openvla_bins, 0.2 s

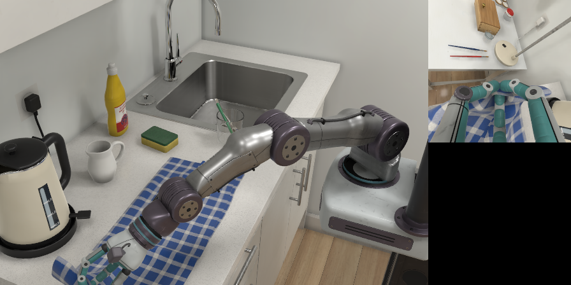R -227 261 855, -72 69 -5, -57 -55 61, 4, tips 0 -7 120, 7 4 119, -9 5 120. Camera 781, 1 -84 -55

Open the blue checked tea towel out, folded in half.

123 141 119 122 124 130 0 128 128 128 128 128 128 128 128 128
